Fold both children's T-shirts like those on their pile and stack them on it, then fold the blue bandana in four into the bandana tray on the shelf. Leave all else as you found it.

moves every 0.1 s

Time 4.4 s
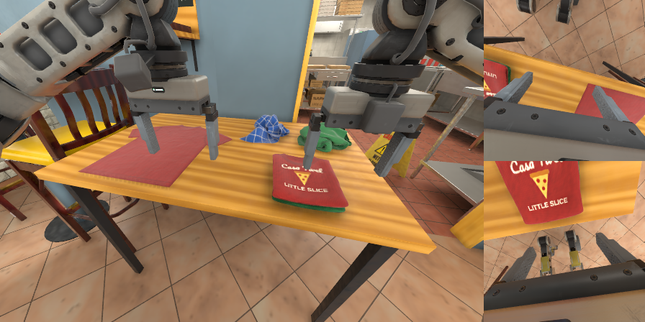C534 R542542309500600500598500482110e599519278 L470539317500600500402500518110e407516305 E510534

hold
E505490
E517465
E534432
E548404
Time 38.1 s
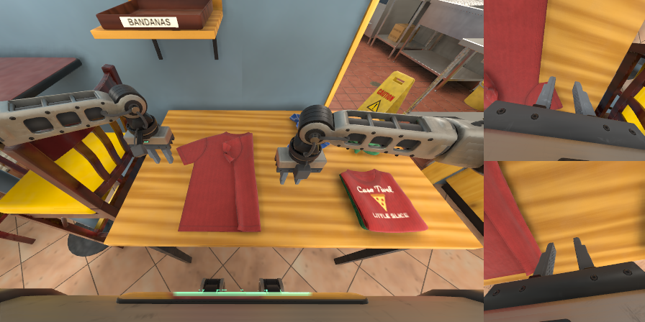C552 R533606315500600501600500499034e601544290 L433606335500600500400500501032e385536284 E500552

R500500499499500500500
L500500500
hold
hold
L500500500500500500497
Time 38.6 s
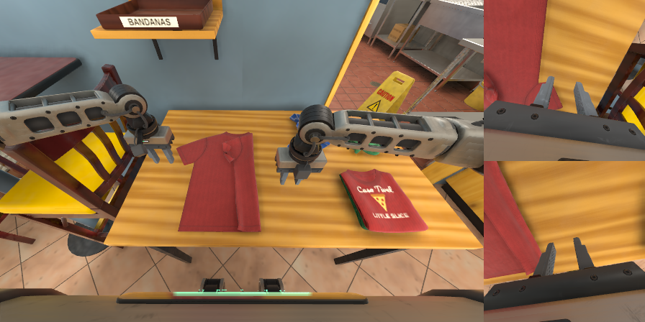C552 R534606315500600500600500499034e601544290 L433606335500600500400500501037e385536284 E500552

hold
hold
R493500496 L501500504
R485500491 L501500508
R481501487 L501500511
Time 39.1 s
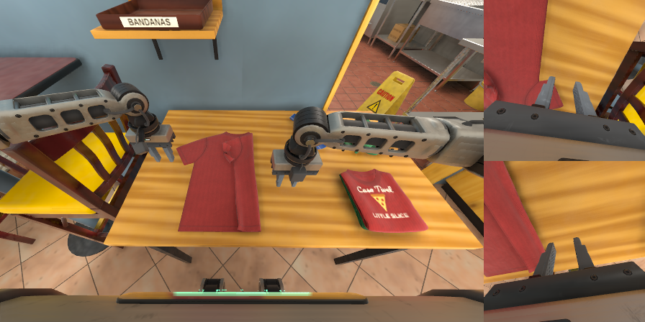C552 R529606312500600500600500499034e599545291 L434606338500600500400500501034e386536285 E500552

R480501487 L501500512
R477501486 L501501512
R475502485 L500501513
R473502484 L500502513
R473502485 L501502513
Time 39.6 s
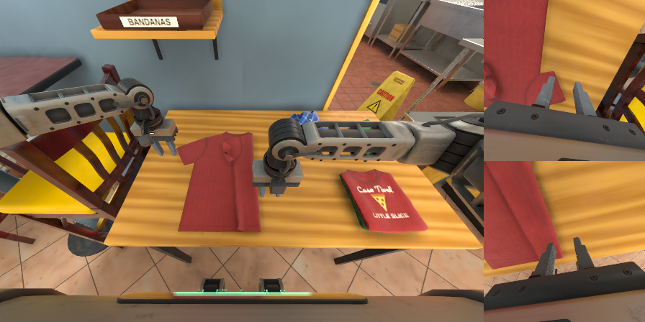C552 R516607304500600500600500499034e589548297 L434606344500600500400500501034e390537289 E500552

R471501485 L502502514
R470501485 L501502514
R469502486 L502503514
R468503488 L502503514
R466503489 L501503513
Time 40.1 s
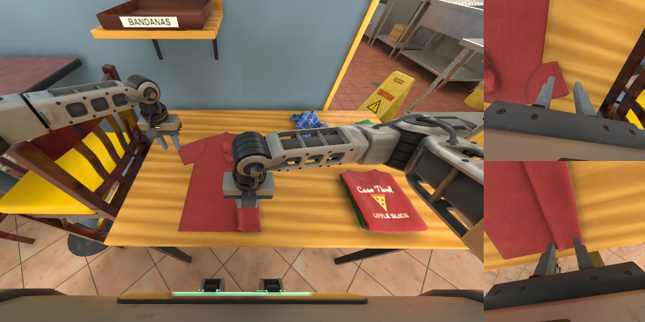C552 R499608297500600500600500499034e573552303 L435608352500600500400500501034e395538293 E500552

R465502491 L500503513
R463502493 L500504513
R461503495 L501504514
R458505496 L501505514
R455507495 L502506514
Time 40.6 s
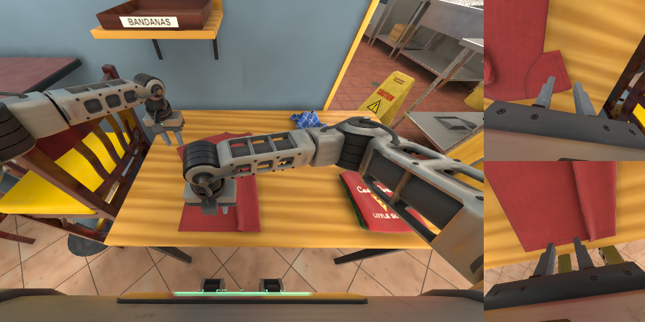C552 R478610294500600500600500499034e552554305 L435610359500600499400500501034e401539297 E500552

R455508494 L501508514
R456508495 L500510514
R460509496 L500511513
R466510496 L501510510
R476511497 L501510507
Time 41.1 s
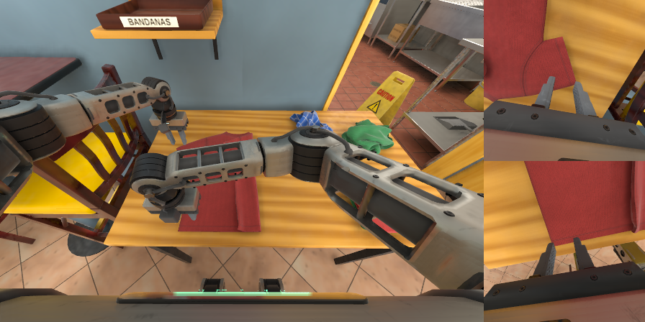C552 R457615291500600500600500499034e530556300 L436615366500600499400500501034e409542301 E500552

R486512499 L500510505501500501500
R494513500 L500512503
R498514500 L500514501
R500515500 L500515500
R501514500 L499515500
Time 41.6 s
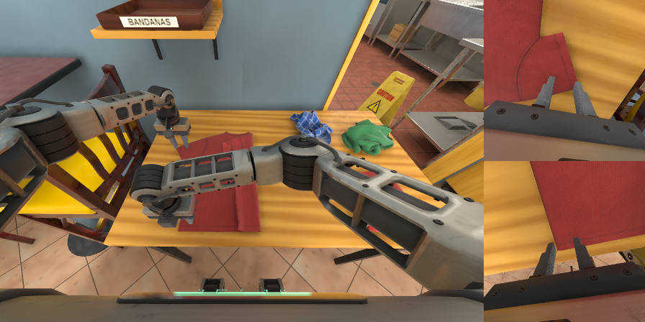C552 R455622291500600500600500499034e526558297 L436622367500600500400500501034e412546302 E500552

R501512501 L500513500
R501511500 L501511500
R501509499 L501508500
R500506500 L499506500
R500504501 L500504500
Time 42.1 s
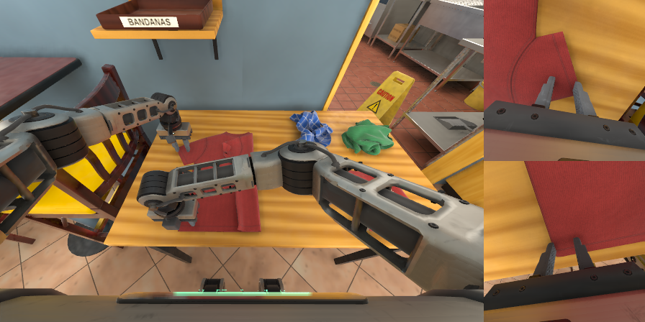C552 R455627291500600500600500499034e526561296 L436627367499600500400499501034e414549302 E500552

R500503500 L501504499
R500503500
L500503500
R500502500
hold
hold
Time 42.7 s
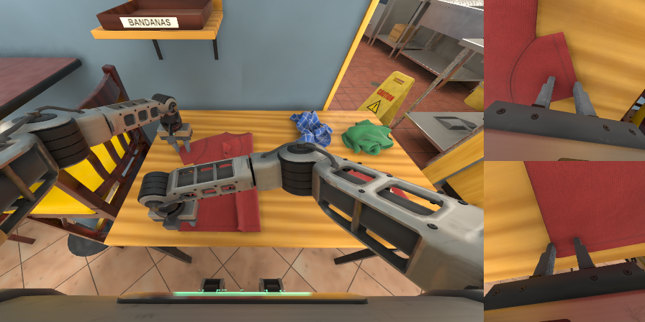C552 R455628292500600500600500499034e526561296 L436628367499600500400499501034e415549302 E500552

R501502500500500500493 L501503500500500500492
R502502500500500500490 L501503500500500500490
R503502500 L502503500
R503502500500500500494 L502503499500500499492
R503502501 L503503499
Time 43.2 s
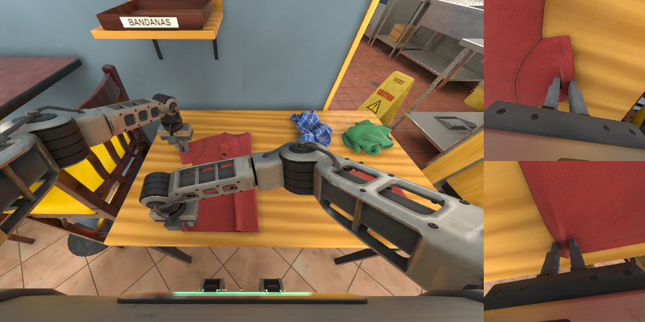C552 R456628291500600501600500499018e526561297 L436628367500600501400500501017e415549302 E500552

R503502501499500500495 L503503499499500500497
Re504505499 L504503499
R503502501500501500497 L503503500500500500495
R503502500 L503503500
R503502500500500500497 L502504500500500499497
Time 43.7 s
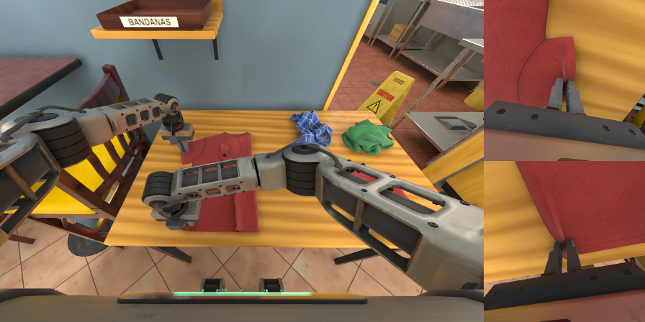C552 R457628291500600500600500499005e528562297 L438628367499600501400499501004e415549302 E500552

R504503501 L503504499
R504503501 L503503499
R504503501 L503503500
L503503500
R503503501
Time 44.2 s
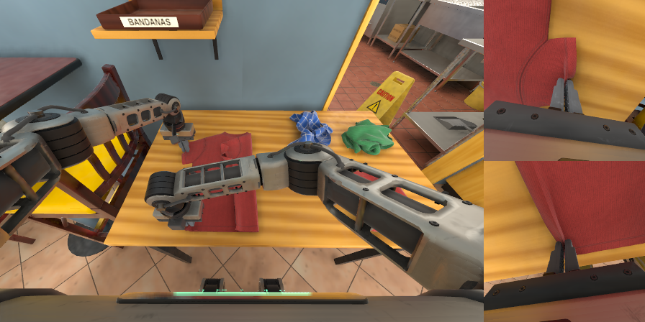C552 R458628291499600500600501499005e529562297 L439628367500600501400500501004e416549303 E500552

hold
hold
hold
R502501500 L503498500501500500500
R502499500500500500500 L504492500502500501500
R502497500500500501500 L505487500504500501500
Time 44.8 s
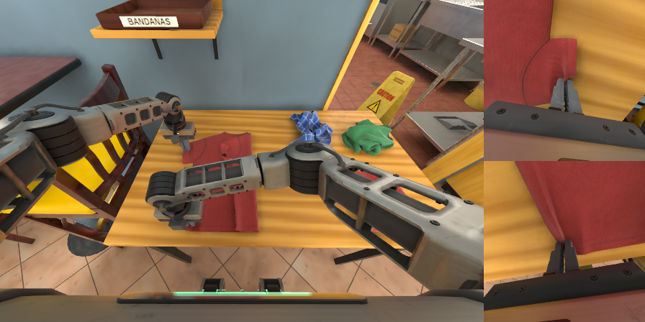C552 R458627291499600500600501499005e530562297 L440626367499600503400499501004e414548302 E500552

R501496500500500502500 L505484500504500500500
R501495500500500502500 L505483500504500500500
R502494501500500502500 L506484500505500501500
R503494501500500502500 L507484500505500501500e491489498
R503494499500500502500 L509484500505500501500e493488499
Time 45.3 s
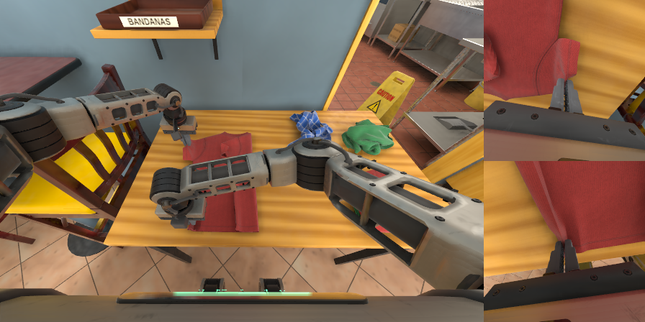C552 R459624291495600500600505499005e533561299 L443617367498599512400498501004e409543301 E500552

R504494499500500502500 L510485500506500501500
R504494500500500503500 L511485500506500501500
R504495500500500503500 L511486500506500501500
R504496500500500502500 L513488500506500501500
R504497500500500502500 L515488500507500501500
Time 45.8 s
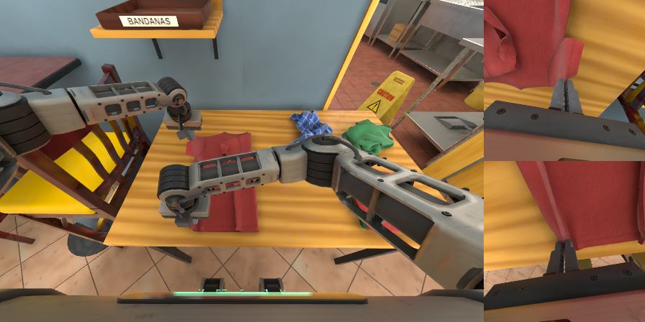C552 R461621291491600500600509499005e538561300 L450609367496597524400496500004e406538301 E500552

R505497500500500503500 L518488500507500501500
R507497500500500503500 L520489499507500501500
R507496500500500503500 L523489499507500501500
R507497500500500503500 L524490499507500501500
R507498500499500503500 L524493499507500501500
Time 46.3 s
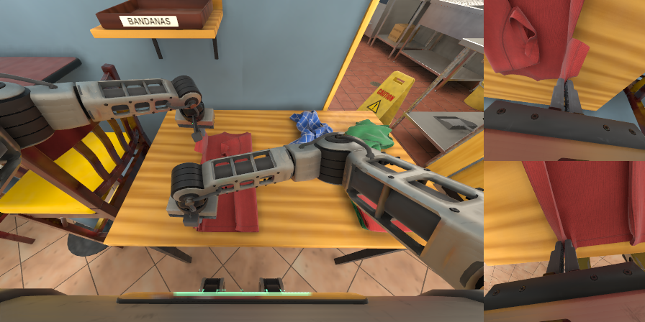C552 R465620291485599501599515499005e544561302 L461603366494593536400494500004e409536302 E500552

R507498500499500503500 L524496500507501501500
R507499500500500503500 L523498500505500501500
R507501500500500503500 L523502500503500501500
R508502500500500503500 L523505500501500501500
R507502500500500503500 L523507499500500501500
